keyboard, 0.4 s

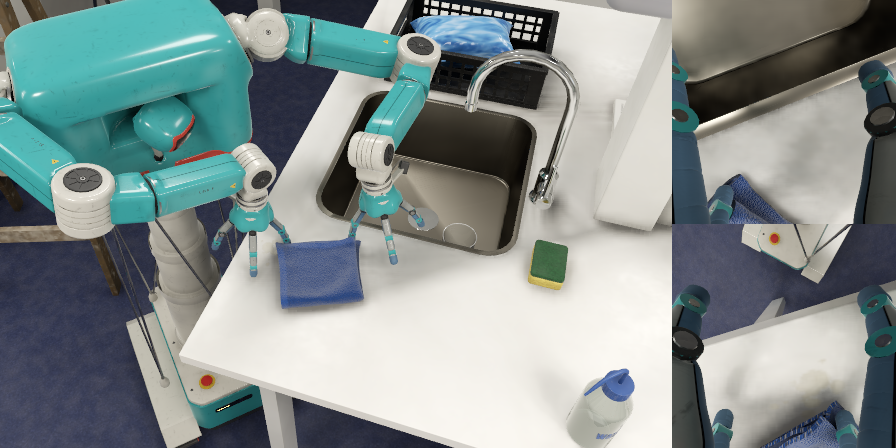R -176 1003 839, -10 99 0, 98 10 14, 126, tips 0 -73 123, 72 0 123, 0 73 123, -72 0 123. L 101 995 869, 18 98 -4, 98 -17 13, 126, tips 0 73 123, 90 0 114, 0 -72 123, -95 0 109. Camera 1923, 0 75 67, 100 0 0

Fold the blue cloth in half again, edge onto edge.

R> middle 0 -1 1 L> d5 r5 w1
